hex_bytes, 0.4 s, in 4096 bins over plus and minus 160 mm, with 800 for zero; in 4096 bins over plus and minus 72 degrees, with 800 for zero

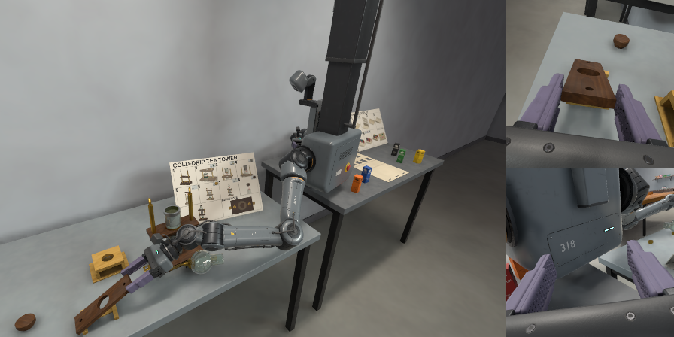R 334 532 1471, 4 -10 -99, -100 -4 -4, 81. L -337 654 562, -76 37 -54, -58 0 82, 58. Base. Camera 757, 2 42 90, 100 -5 0

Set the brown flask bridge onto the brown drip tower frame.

8008008008008008002368698008147FD82A7FD645800800800
